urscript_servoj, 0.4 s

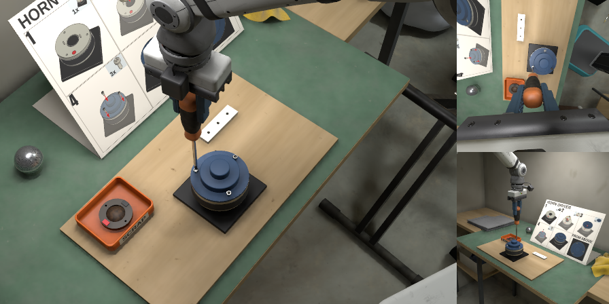R joints -32 29 98 0 53 -94, 522 289 253, 0 0 -100, -81 -58 0, 29. Torso joints 587. Camera 0 494 1014, 48 -24 -84, -45 -89 1
servoj([-0.5583, 0.5064, 1.7095, 0.0009, 0.9292, -1.6334])
rq_move(188)
set_torso([0.587])

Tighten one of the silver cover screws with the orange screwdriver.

servoj([-0.5588, 0.5118, 1.7148, -0.0009, 0.9196, -1.9780])
rq_move(255)
